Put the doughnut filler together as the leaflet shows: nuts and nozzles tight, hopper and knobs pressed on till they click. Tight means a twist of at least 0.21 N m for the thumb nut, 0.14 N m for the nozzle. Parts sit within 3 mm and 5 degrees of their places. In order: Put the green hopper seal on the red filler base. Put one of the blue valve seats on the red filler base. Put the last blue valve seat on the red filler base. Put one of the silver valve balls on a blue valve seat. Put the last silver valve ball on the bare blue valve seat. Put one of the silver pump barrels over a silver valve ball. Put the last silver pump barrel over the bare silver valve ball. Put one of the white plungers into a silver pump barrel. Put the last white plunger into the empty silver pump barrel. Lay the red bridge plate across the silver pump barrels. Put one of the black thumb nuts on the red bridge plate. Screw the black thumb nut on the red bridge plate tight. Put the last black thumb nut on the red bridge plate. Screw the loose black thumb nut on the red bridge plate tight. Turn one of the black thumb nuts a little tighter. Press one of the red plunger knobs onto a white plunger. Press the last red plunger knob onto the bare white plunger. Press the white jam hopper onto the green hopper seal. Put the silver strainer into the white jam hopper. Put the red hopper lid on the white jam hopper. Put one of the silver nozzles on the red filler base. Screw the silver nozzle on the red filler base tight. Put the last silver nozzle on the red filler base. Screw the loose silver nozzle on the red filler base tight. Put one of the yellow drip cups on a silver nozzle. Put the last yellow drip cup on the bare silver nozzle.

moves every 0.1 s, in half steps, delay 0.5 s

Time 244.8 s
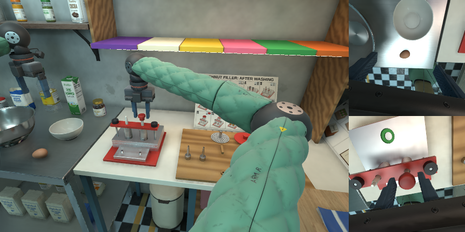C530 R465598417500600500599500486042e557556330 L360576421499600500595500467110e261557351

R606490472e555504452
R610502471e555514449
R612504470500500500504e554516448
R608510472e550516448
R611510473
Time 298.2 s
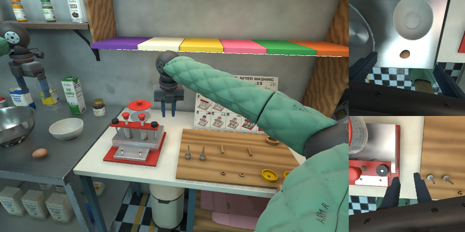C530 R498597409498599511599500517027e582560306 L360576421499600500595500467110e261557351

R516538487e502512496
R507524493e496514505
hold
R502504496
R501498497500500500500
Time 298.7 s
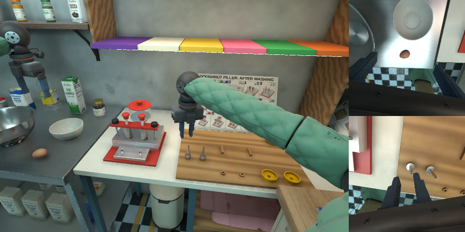C530 R513613397499600501596500528026e590567295 L360576421499600500595500467110e261558351

hold
hold
R501504497
R502516499
R500534500
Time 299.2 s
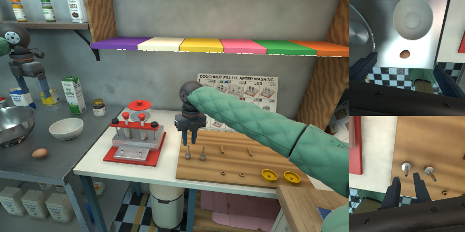C530 R514618396500600500596500529026e590569294 L360576421499600500595500467110e261557351

R500546500
R499548498
R501540497
R501528497
R502518496
R501508497
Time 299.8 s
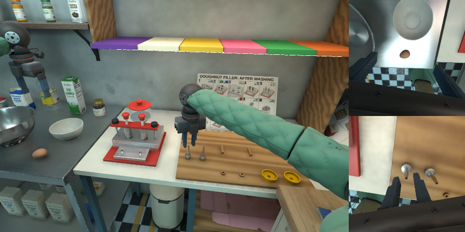C530 R514623397500600500596500529026e590572295 L360576421499600500595500467110e261557351

hold
hold
R501496497500500500474
hold
hold
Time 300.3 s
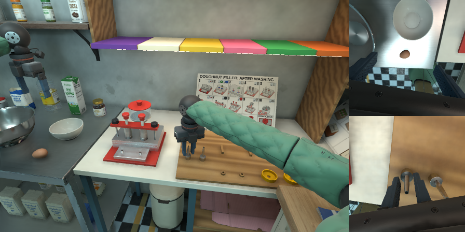C530 R514632397500600500596500529026e590576294 L360576421499600500595500467110e261557351

hold
hold
hold
hold
hold
R501486497
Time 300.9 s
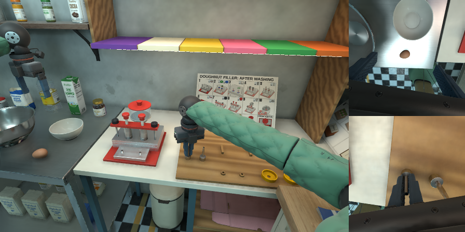C530 R514632397500600500596500529009e590576295 L360576421499600500595500467110e261557351

R498474497500498500500
R489458498500496500500e489480519
R473446499500492500500
R445440500500484500500
R421446499500476500500
R405456500500472500500
R399466499500472500500e451490563
R393474501500470500500e444490568 Le508502509
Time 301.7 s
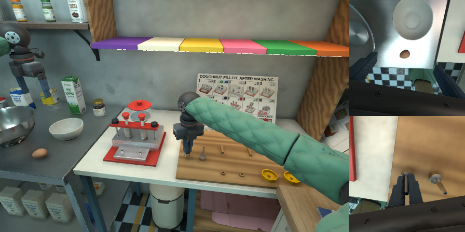C530 R511625397500600500595500532009e589571296 L360576421499600500595500467110e261557351

R395482500500470500500e443494566
R397496500500470500500e438504567
R408498502501472502500
R428510499501478502500
R446516497501484502500
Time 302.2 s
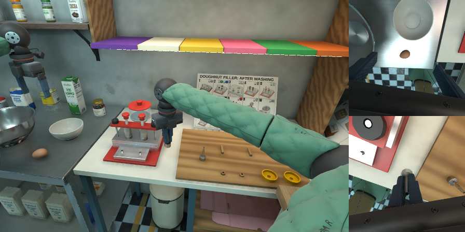C530 R488615397500600500585500553009e579567310 L360576421500600500595500467110e261556351

R467520497500490500500
R484518498
R494510499500498500500
hold
hold
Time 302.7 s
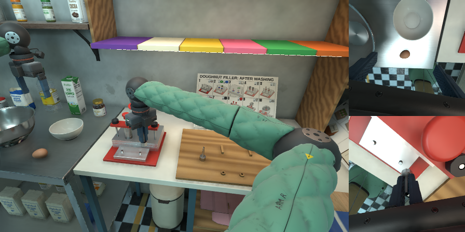C530 R466616398500600500571500570009e567568322 L360576421499600500595500467110e261557351

hold
hold
hold
hold
R503496498
hold
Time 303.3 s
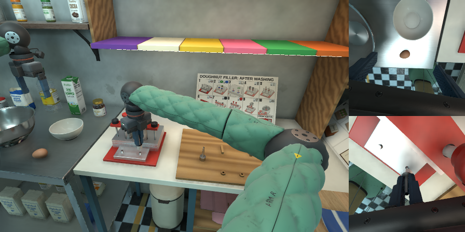C530 R463619398500600500570500572009e566570323 L360576421499600500595500467110e261557351

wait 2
R501504497
R502510499
R502514499
R502514499
R501514497
R501514497
R501512497
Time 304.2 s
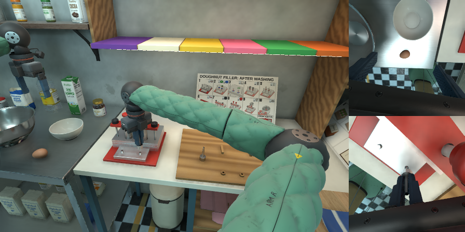C530 R464620398500600500570500572009e566570323 L360576421499600500595500467110e261557351

R502510496
R502506496
R501504497
hold
hold
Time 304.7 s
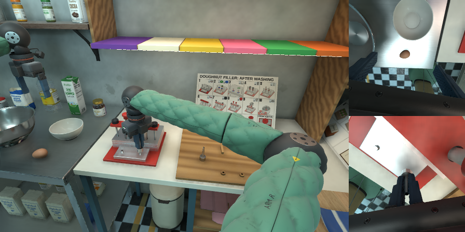C530 R464625398500600500570500572009e566573323 L360576421499600500595500467110e261557351

hold
hold
R502498499
R502500499
R502504499
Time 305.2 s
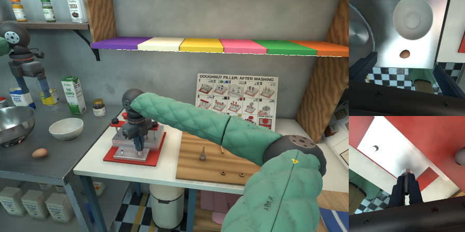C530 R464627398500600500570500572009e566574323 L360576421499600500595500467110e261557351

R502506499500506500500e495506503
R502506499502540499500e495508503
R502502499502578499500
R502502499500600500500e493516504
R502502499500604500500
R502502499502604499500e495514503
R502502499502604499500
